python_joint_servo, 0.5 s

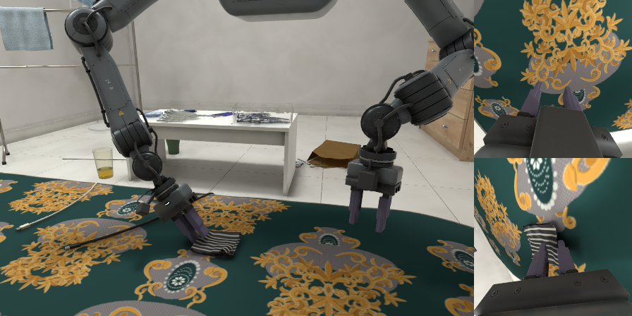R joints 49 37 -123 79 -2 8 -52, 316 -134 172, 3 61 -79, -3 -79 -61, 22. L joints 1 41 -34 103 -64 -53 79, 315 248 258, 8 -4 -100, -41 -91 0, 44. Torso joints 9. Base. Camera 977 156 584, -92 -26 -29, -27 96 -1
right.servo_j([0.852, 0.650, -2.145, 1.371, -0.041, 0.138, -0.904])
right.gripper.move(0.022)
left.servo_j([0.023, 0.724, -0.592, 1.793, -1.116, -0.928, 1.373])
left.gripper.move(0.044)
torso.move(0.009)
base.move(0.000, 0.000, 0.000)

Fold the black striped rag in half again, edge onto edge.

right.servo_j([0.961, 0.573, -2.156, 1.502, -0.347, -0.231, -0.751])
right.gripper.move(0.036)
left.servo_j([0.022, 0.727, -0.590, 1.793, -1.116, -0.926, 1.372])
